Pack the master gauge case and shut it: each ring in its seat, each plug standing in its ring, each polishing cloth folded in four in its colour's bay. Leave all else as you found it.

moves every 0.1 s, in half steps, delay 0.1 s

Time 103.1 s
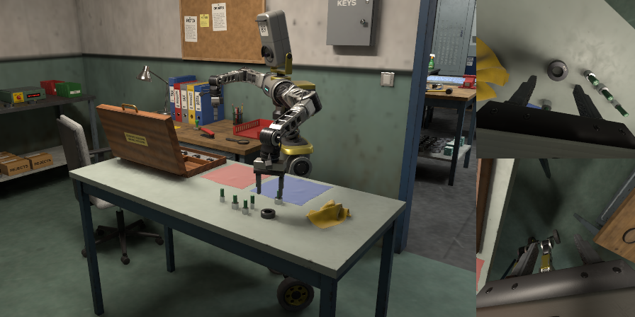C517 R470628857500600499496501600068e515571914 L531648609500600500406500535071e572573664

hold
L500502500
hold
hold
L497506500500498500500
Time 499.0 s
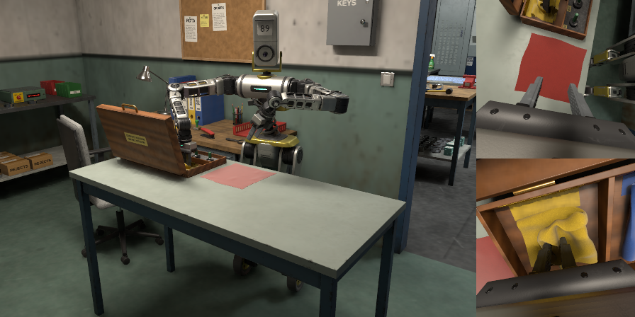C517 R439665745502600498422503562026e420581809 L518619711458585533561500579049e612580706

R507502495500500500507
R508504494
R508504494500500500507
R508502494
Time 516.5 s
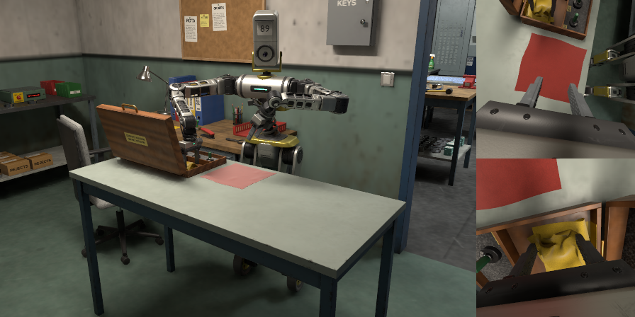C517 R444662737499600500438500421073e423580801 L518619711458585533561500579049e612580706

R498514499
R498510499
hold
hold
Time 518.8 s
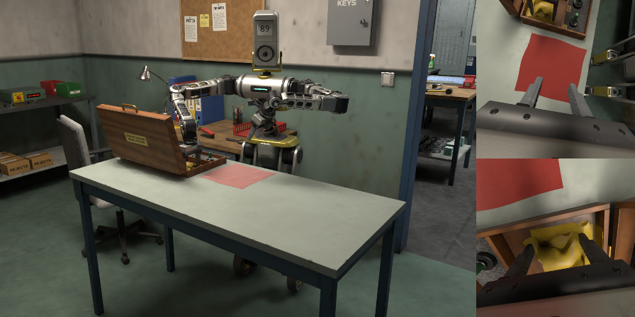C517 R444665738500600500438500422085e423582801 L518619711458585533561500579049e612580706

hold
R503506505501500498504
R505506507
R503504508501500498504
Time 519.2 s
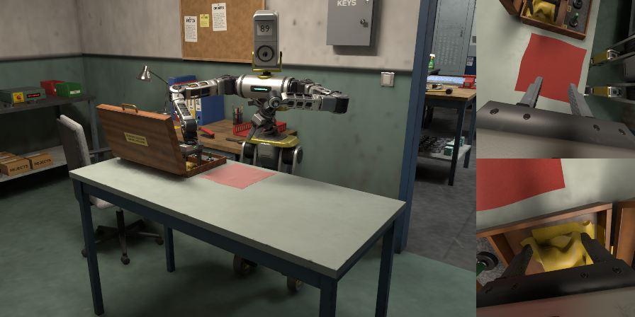C517 R445665738499600500438499422093e423582801 L518619711458585533561500579049e612580706

hold
R503506505503500500504
hold
R503504505501500498497
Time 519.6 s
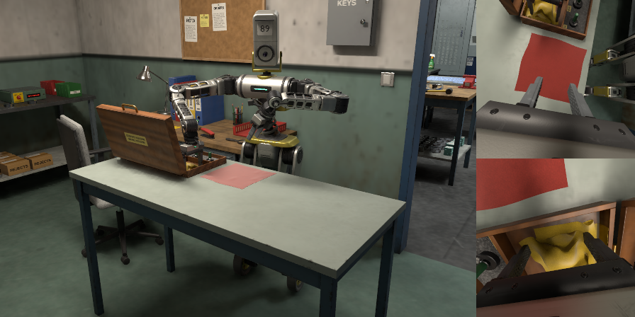C517 R446665739499600500438499422101e423582802 L518619711458585533561500579049e612580706

hold
hold
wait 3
R500492503501500498505
R499482504
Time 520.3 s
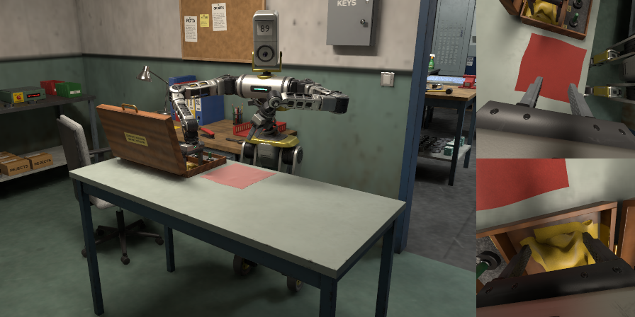C517 R446665740499600500438499422098e422582802 L518619711458585533561500579049e612580706

R499472504503500500500
R496466505503502500492
R486462507501502498500
R480466511501500498484
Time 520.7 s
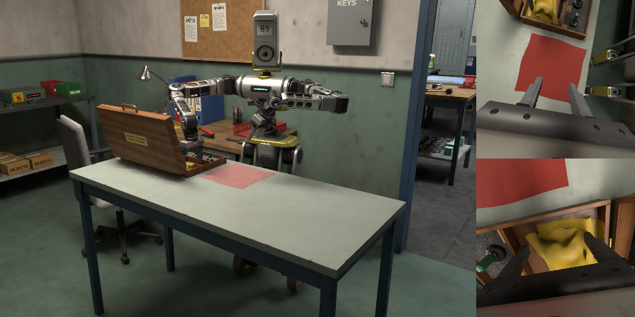C517 R445659741500600501437501422095e421579805 L518619711458585533561500579049e612580706

R477470514
R473476516500500500493
R473480516
R476482516500500500496
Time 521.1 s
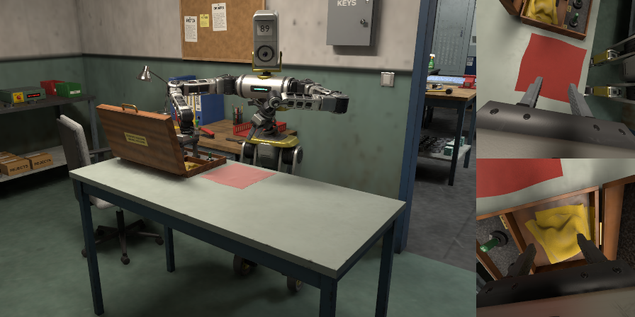C517 R439652744500600501437501422079e419577810 L518619711458585533561500579049e612580706

R480486511
R486492507
R492496503
hold
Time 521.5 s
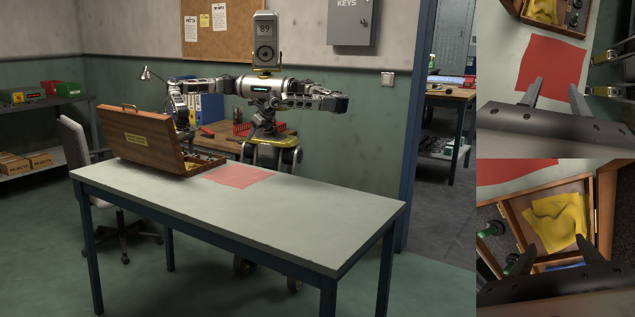C517 R436650746500600501438501422075e419576813 L518619711458585533561500579049e612580706

hold
hold
R501500498500508500503
R503502497498516499495
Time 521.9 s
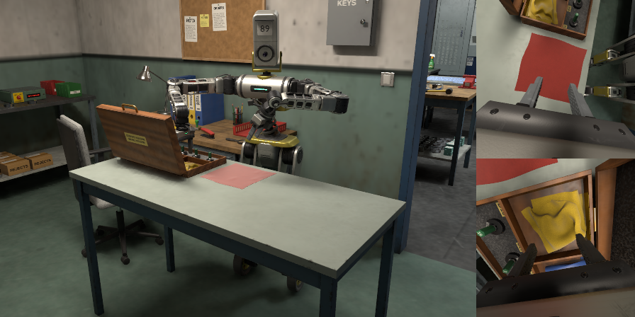C517 R435650746500600501436501424078e418576813 L518619711458585533561500579049e612580706

R502502494497524500500e500496497
R502504491497528500496e500496497
R504504490496532499500e500500497
R502504489496534499496
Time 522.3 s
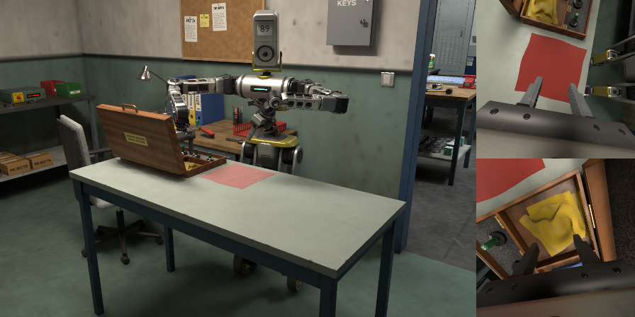C517 R436650744501600498421500439065e419576812 L518619711458585533561500579049e612580706

R502502489496534499500
R504504490496534499496
R504504490496534502500
R504504490496532502497
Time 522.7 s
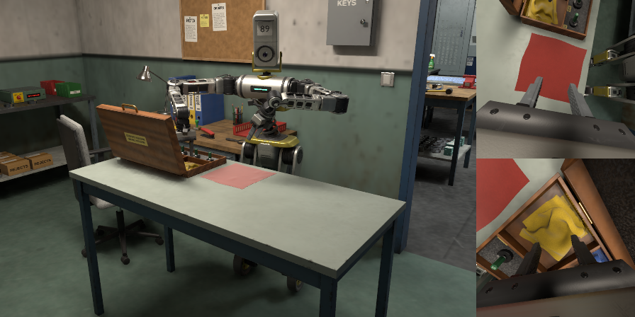C517 R437651742500600495408498461057e419576812 L518619711458585533561500579049e612580706

R504504490496532499500
R502504491496534499496
R502504491496534499500
R504502490496534499500e501496496
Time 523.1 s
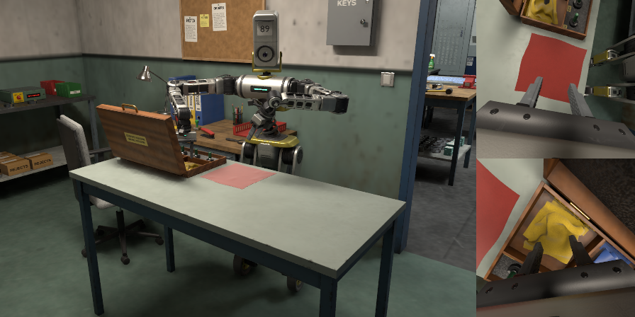C517 R437652740499600492401498486050e419577811 L518619711458585533561500579049e612580706

R501502490496534499500
R499502489497534500500
R501504490497532500500
R499504489494532500503
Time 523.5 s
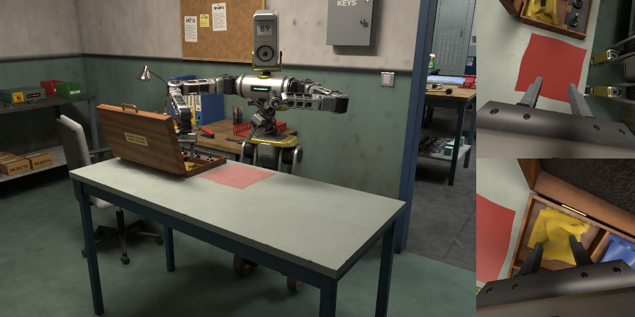C517 R438653737497599490401498512050e420577809 L518619711458585533561500579049e612580706

R501504490494534500500
R502506489494534500495
R502508486495532503500
R500510484493532505500
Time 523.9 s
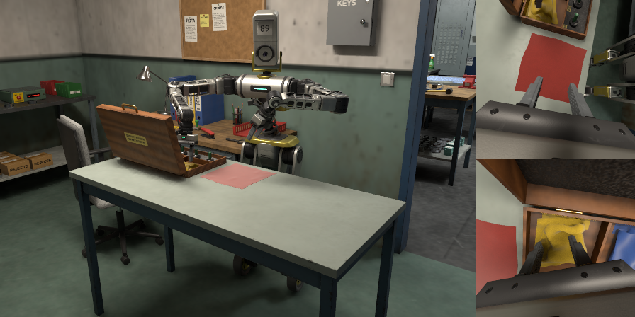C517 R438654735493599487407498537049e420579807 L518619711458585533561500579049e612580706

R497510485492534503500e505500485
R495514485492532503500
R496520486493528505500
R499528492496522502500
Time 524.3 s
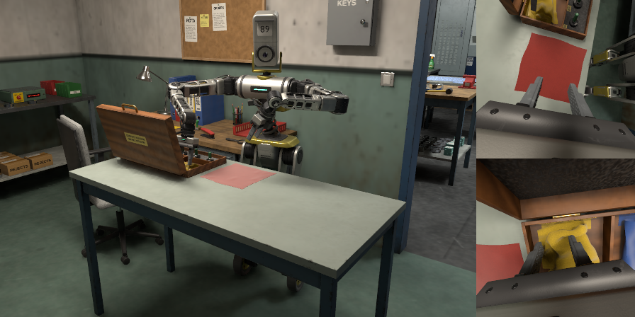C517 R437657731486598484419498558049e421580804 L518619711458585533561500579049e612580706

R498528496499512502500
R500526497
R500522500
R500516500
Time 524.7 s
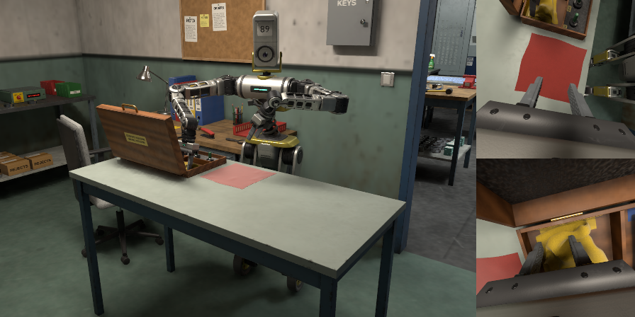C517 R437663731484598484422497563049e422583802 L518619711458585533561500579049e611580706

R500510500
hold
hold
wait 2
R500502500502500501500
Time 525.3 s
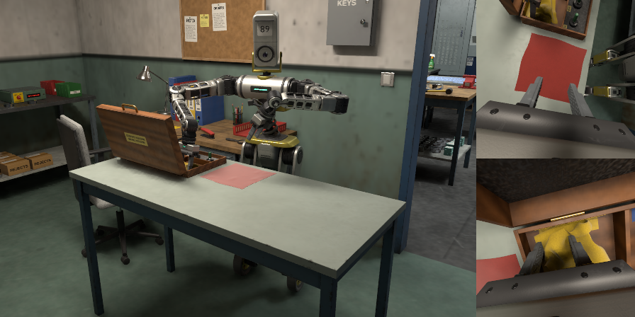C517 R437664731484598484422497562048e422583802 L518619711458585533561500579049e611580706

R500504500502500504500
R500504500502500504500
hold
R497502500502500501500
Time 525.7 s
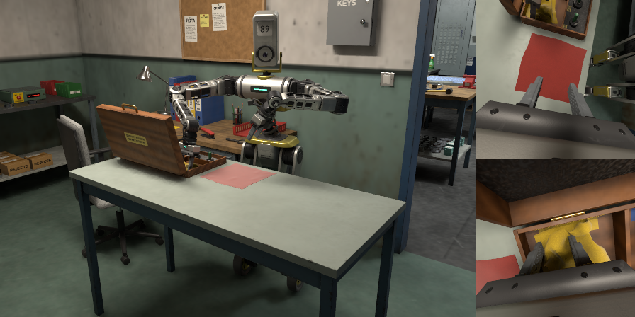C517 R437664731482597485422495562048e423584801 L518619711458585533561500579049e611580706

hold
R500504500
R500504500
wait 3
R499504502500500500504
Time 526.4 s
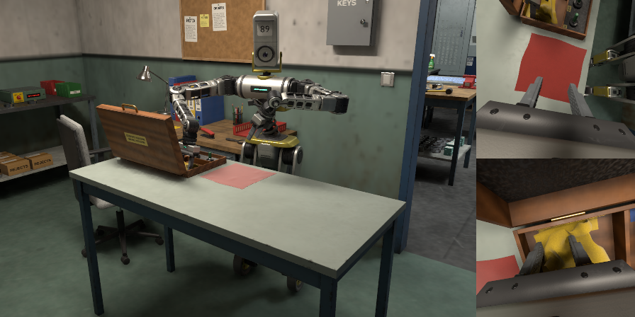C517 R437664731482597486422494562048e423584801 L518619711458585533561500579049e611580706

hold
R496504502501500498504
R495504503
R495504503500500500504
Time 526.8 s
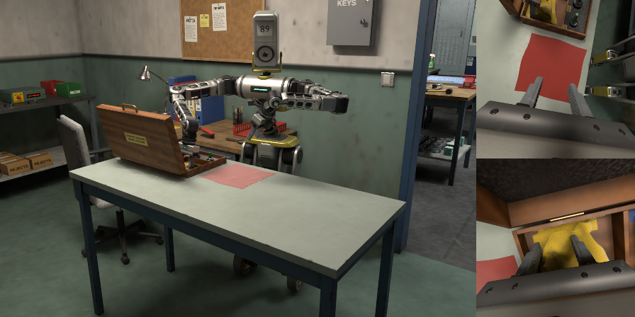C517 R436664731482597486422495562056e423584801 L518619711458585533561500579049e612580706

R496504505
R496504505500500500504
R496504505
R496504505500500500504
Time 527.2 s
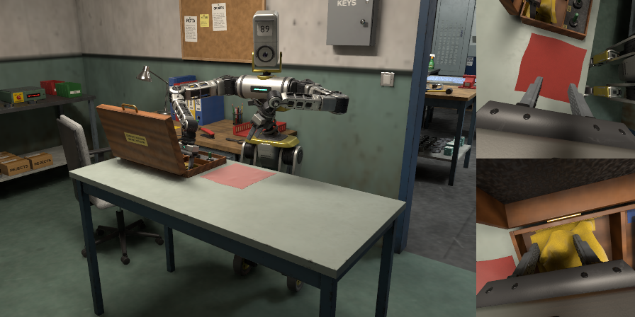C517 R436664732482597485422495562064e422584802 L518619711458585533561500579049e612580706

R495504503
R495506503501500498504
R496504505
R496504505500500500504
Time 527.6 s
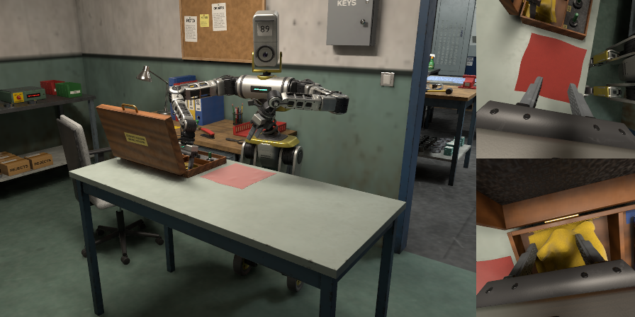C517 R435664732483597485422496562072e422584803 L518619711458585533561500579049e612580706

R495504503
R496504505502500501504
R495504506
R496504505500500500500
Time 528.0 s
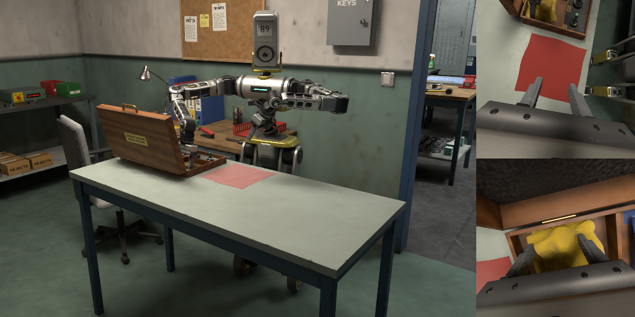C517 R434664733483597485422496562080e422584804 L518619711458585533561500579049e612580706

hold
R499504502
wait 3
R502504504
R506504508
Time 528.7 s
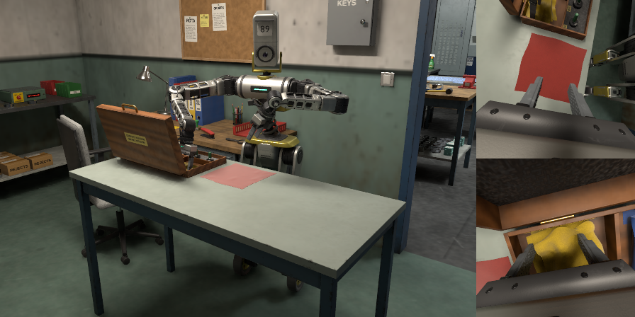C517 R434664733483597484422497562080e421584805 L518619711458585533561500579049e611580706

R508504509
R509506508
R509506508501500498500
R508506509
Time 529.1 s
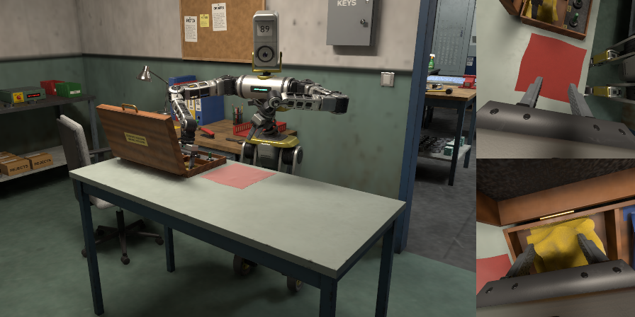C517 R435664734483597484422497562080e421584806 L518619711458585533561500579049e611580706

R508506509
R508506507
R506506505
hold
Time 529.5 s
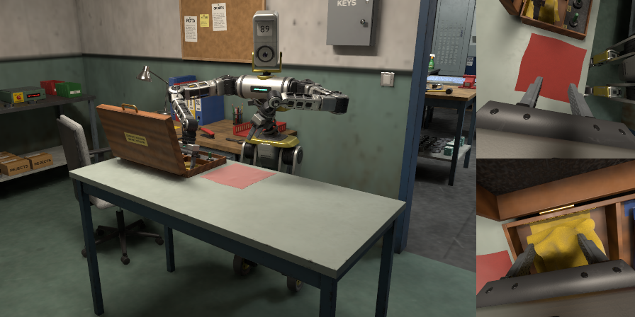C517 R437665735484597484422497562080e421584806 L518619711458585533561500579049e611580706

hold
R502488501503500497500
R503474505505500494500
R506458511504496493500
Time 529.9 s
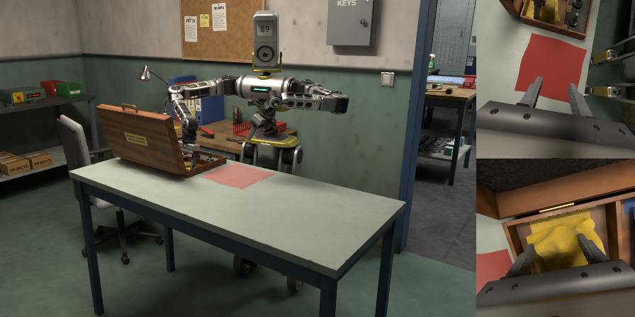C517 R437663736485598485422498562080e421583807 L518619711458585533561500579049e611580706

R513448519507492492500
R518448528509490492500
R521452534509486492500
R524452534509484492500
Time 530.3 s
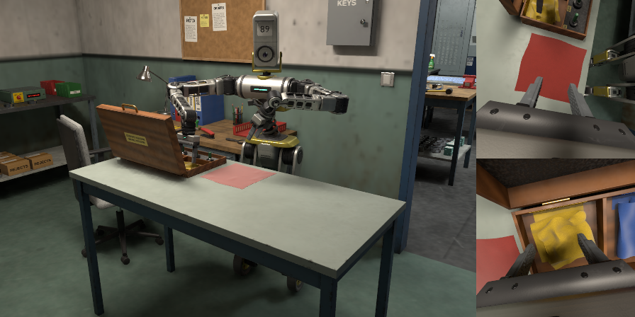C517 R440652741492599490418499557080e419578812 L518619711458585533561500579049e611580706

R526452531509484492500
R522464524507488495500
R513478516505494497500
R505490507504496498500e500488500
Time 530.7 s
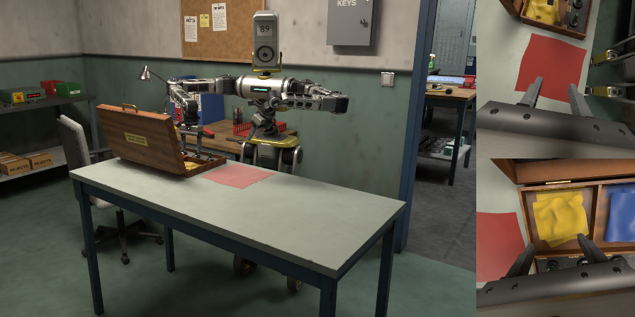C517 R445643747497600495412500548080e418575815 L518619711458585533561500579049e611580706

R502498501
hold
hold
R511504502496498502497 L503510500497500495500
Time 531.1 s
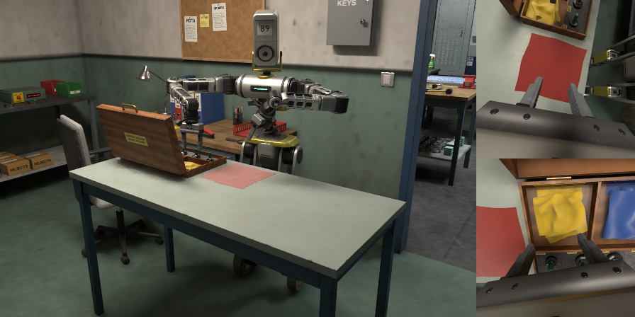C517 R445642748497600496412500547080e418574815 L518619711458585533561500579049e612580706

R524506502489492504490 L505522497492500491503
R537508503485488505500 L507534495488500487500
R546508502482488506494 L507540495486500483495
R551508502481486507500 L508544494486502480500
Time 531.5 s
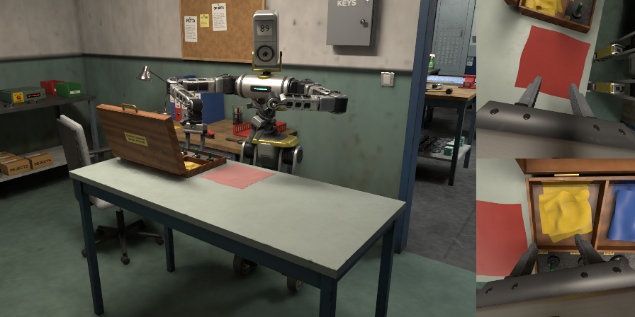C517 R451644748495599487409501541064e418575816 L519624710465590527561500579052e609580705

R554508502479484506493 L509546492484502478500
R554508502479484506500 L509546492483500480500
R551508502479484506494 L511544494483500480500
R552506500478484507500e503508484 L509544492483500480500
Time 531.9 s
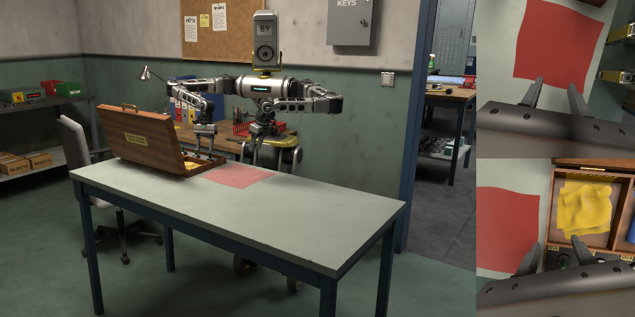C517 R463645749492595471405502530051e418578815 L521634708480597516561500579047e603581704

R554506502479484506494 L508544491483500480497e468502494
R548502502482486506500 L508540491486500483507e470498495
R541500501485488505500 L507534495487502484500
R533504499488490505500 L505528497490502487500
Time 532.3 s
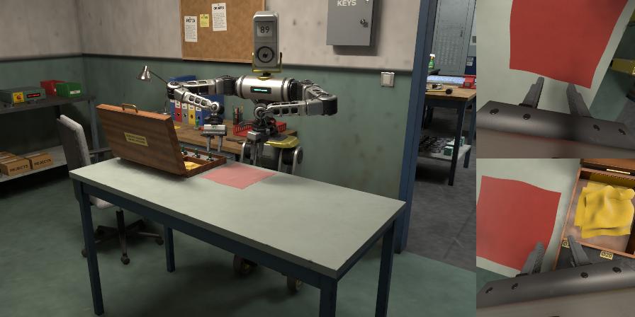C517 R474646749492589456402501519045e419580810 L523644706494600504562500579044e597581703

R523504498490494502500 L501520496494500492500
R511502499494496500500 L500512497495500496500
R504500501499498502503
hold
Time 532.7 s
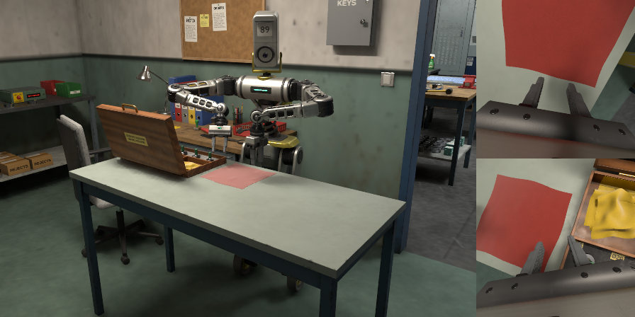C517 R478647749493586450401500515045e420582808 L523647706500600500562500578044e595582702

R500500500500500500497
hold
hold
R492502501504506498500
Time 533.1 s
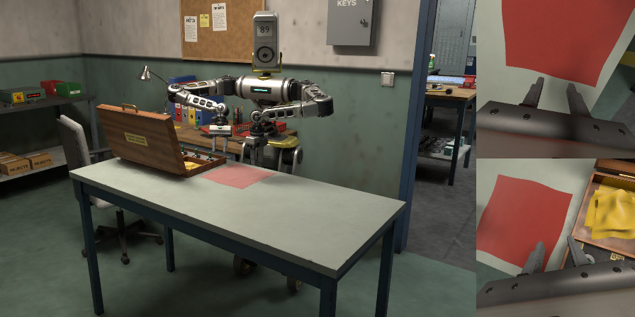C517 R478647749492586450401500515044e420582808 L523647706500600500562500578044e595582702

R484502500507512495504
R476502500511518494500
R472502502514520493500
R469504505515522492503
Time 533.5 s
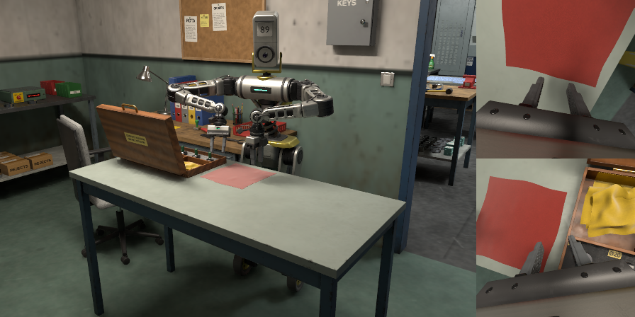C517 R474647749491590457403502525048e420581810 L523647706500600500562500578044e595582702

R468506509515524492505
R468506507515524492500
R468506504515524492503
R468504504515526492500
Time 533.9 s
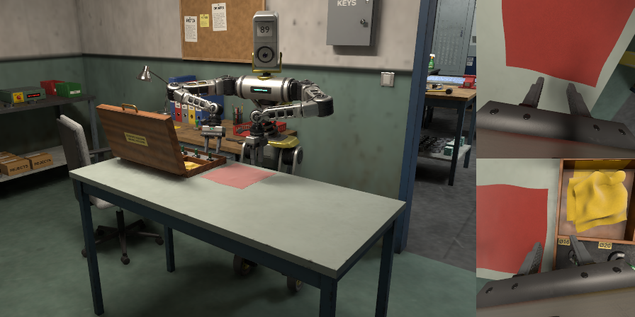C517 R467648750490595469409504542056e419580812 L523647706500600500562500578044e595582702

R468504504515526492503
R466506505515524492500
R466506505515524492500
R468506507515524492500
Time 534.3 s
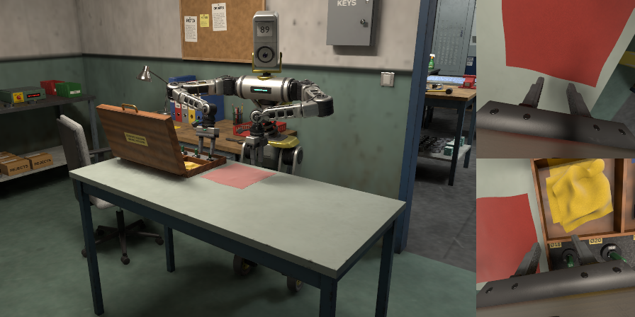C517 R460650751492598482419504559059e418580814 L523647706500600500562500578044e595582702

R469506505515524492500
R472512505515524492500e501496496
R473520503515522492500
R480532501511518491500
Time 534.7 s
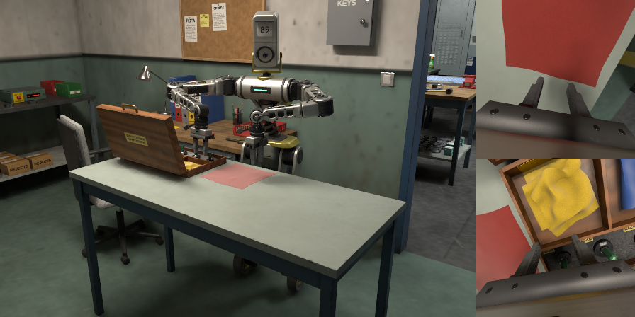C517 R453652752496600495432501573059e418580814 L523647706500600500562500578044e595582702

R487544502507514492500
R492548501504508495500
R496542499501504498500
R500532500 L500500500
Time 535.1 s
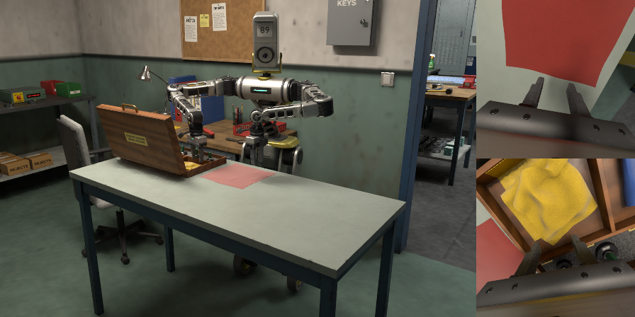C517 R451661753501600500439500579059e419584813 L523647706500600500562500578044e595582702

R502522501
hold
R500502500
hold
